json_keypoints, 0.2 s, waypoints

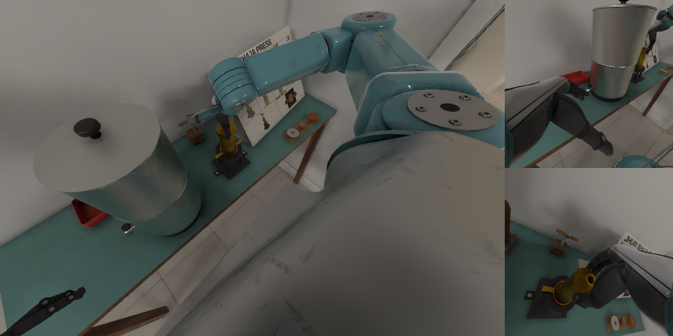R 438 -288 186, 0 0 -100, 86 -52 0, 51, tips 17 14 124, 21 80 125, 4 79 125. L 313 205 152, -22 -63 -75, -94 33 0, 96, tips 15 12 123, 21 -106 124, 4 -106 125. Base. Camera 129 -52 567, 35 -40 -85, -76 -65 0
{"right": {"points": [438.1, -288.2, 306.5, 408.2, -269.9, 186.4, 468.8, -306.6, 186.6], "thumb": [16.8, 13.6, 124.5], "index": [21.3, 79.6, 125.4], "middle": [3.7, 79.4, 125.2]}, "left": {"points": [339.6, 280.2, 241.2, 258.1, 224.1, 151.8, 367.5, 185.5, 151.5], "thumb": [15.1, 12.0, 123.1], "index": [21.2, -105.6, 124.2], "middle": [4.1, -106.2, 125.3]}, "base": [0.0, 0.0, 0.000]}

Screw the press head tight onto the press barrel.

{"right": {"points": [437.6, -287.6, 306.4, 416.7, -269.4, 186.2, 458.7, -308.9, 186.7], "thumb": [16.8, 15.7, 124.5], "index": [21.3, 78.6, 125.4], "middle": [3.7, 78.4, 125.2]}, "left": {"points": [339.7, 280.0, 241.1, 258.3, 223.9, 151.8, 367.7, 185.3, 151.6]}, "base": [0.0, -0.2, 0.000]}
